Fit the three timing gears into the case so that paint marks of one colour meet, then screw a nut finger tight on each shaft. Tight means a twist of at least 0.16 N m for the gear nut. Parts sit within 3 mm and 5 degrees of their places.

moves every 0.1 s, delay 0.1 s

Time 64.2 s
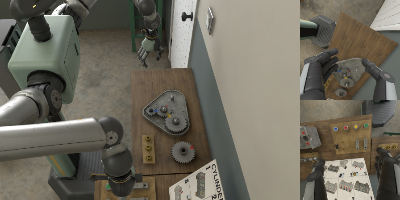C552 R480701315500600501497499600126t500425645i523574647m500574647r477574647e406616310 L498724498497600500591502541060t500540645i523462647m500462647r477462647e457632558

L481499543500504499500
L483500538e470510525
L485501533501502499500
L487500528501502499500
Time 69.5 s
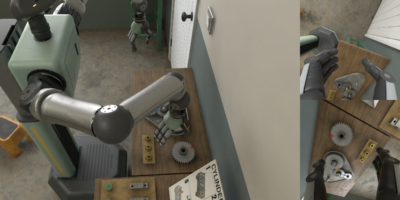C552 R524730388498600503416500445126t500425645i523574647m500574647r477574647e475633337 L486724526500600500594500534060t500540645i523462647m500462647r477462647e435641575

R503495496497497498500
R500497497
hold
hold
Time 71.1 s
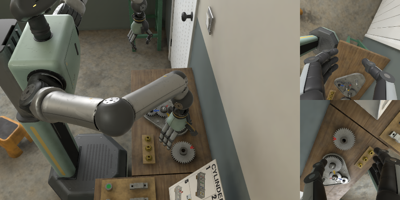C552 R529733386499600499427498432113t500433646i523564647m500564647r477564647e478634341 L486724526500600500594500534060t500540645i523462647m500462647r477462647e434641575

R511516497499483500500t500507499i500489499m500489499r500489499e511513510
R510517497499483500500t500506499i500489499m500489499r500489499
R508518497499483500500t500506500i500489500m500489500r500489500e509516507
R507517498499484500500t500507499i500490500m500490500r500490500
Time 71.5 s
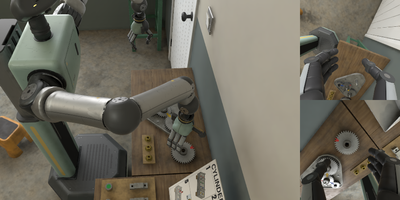C552 R534741385498600497447496415092t500442645i523551646m500551646r477551646e482639345 L486724526500600500594500534060t500540645i523462647m500462647r477462647e434641576

R506518498499484500500t500508499i500489500m500489500r500489500e509515507
R505519498499483500500t500509500i500489500m500489500r500489500
R503518499499485500500t500510500i500495500m500495500r500495500e507514506
R502515499499488500500t500510500i500495500m500495500r500495500e505516504
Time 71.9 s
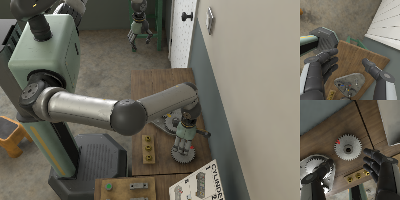C552 R536749385498600495470495405072t500449645i523539646m500539646r477539646e485645347 L486724526500600500594500534060t500540645i523462647m500462647r477462647e434641576

R500511499499491500500t500510500
R499507499500493500500t500499500i500499500m500499500r500499500
Rt500507500i500494500m500494500r500494500
Rt500501500i500499500m500499500r500499500
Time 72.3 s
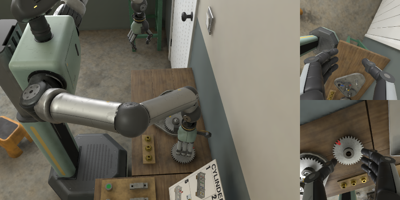C552 R537754385498600494482494402062t500457645i523536646m500536646r477536646e485648347 L486724526500600500594500534060t500540645i523462647m500462647r477462647e434642575

Rt500505500
Rt500505500i500499500m500499500r500499500
R499500499t500503500i500501500m500501500r500501500
R499502499t500502500i500501500m500501500r500501500
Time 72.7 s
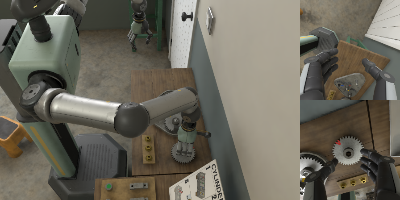C552 R537754385498600494482494402055t500461645i523534646m500534646r477534646e485648347 L486724526500600500594500534060t500540645i523462647m500462647r477462647e434642575

R499505500
R499508500
R499510500
R499511500
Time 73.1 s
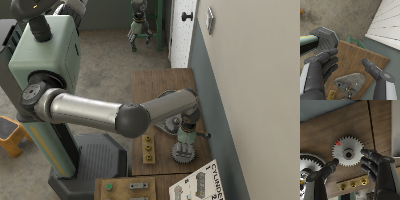C552 R537756385498600494482494402056t500462645i523535646m500535646r477535646e486650348 L486724526500600500594500534060t500540645i523462647m500462647r477462647e434642575

R499512500500500499500e503513501
R499511500
R499511500e503514501
R499509500
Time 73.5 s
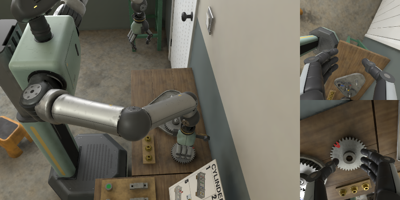C552 R537762385499600494482494402056t500462645i523535646m500535646r477535646e487655348 L486724526500600500594500534060t500540645i523462647m500462647r477462647e434642575

R499506500
hold
hold
Rt500502500i500498500m500498500r500498500
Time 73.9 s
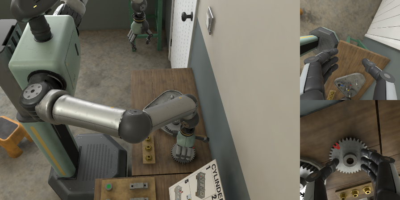C552 R537764385499600494482494402055t500463645i523535646m500535646r477535646e487656348 L486724526500600500594500534060t500540645i523462647m500462647r477462647e434642575

Rt500505500i500495500m500495500r500495500
hold
Rt500505500i500495500m500495500r500495500
Rt500505500i500495500m500495500r500495500
Rt500505500i500495500m500495500r500495500
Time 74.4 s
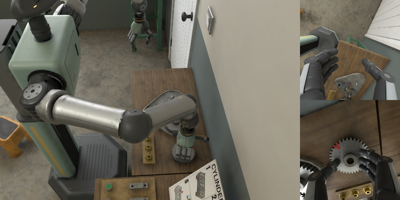C552 R537764385499600494482494402045t500467645i523530647m500530647r477530647e487656348 L486724526500600500594500534060t500540645i523462647m500462647r477462647e434642575

Rt500505500i500495500m500495500r500495500
Rt500505500i500495500m500495500r500495500
Rt500505500i500495500m500499500r500495500
R499500499t500505500i500495500r500495500
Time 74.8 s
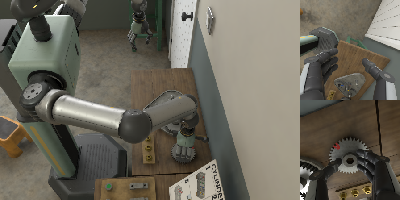C552 R537764385499600494482494402037t500472645i523524646m500526647r477524646e487656347 L486724526500600500594500534060t500540645i523462647m500462647r477462647e434642575

Rt500505500i500495500m500501500r500495500
Rt500501500i500495500r500495500
Ri500495500r500495500
Rt500499500i500495500r500495500
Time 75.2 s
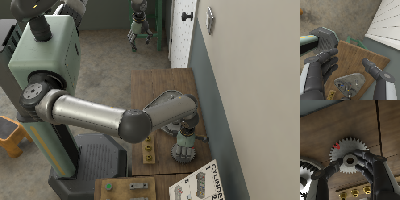C552 R537764385499600494482494402036t500473645i523518646m500527647r477518646e487656347 L486724526500600500594500534060t500540645i523462647m500462647r477462647e434642575

Ri500495500r500495500
Ri500495500r500495500
Ri500495500r500495500
Ri500495500r500495500
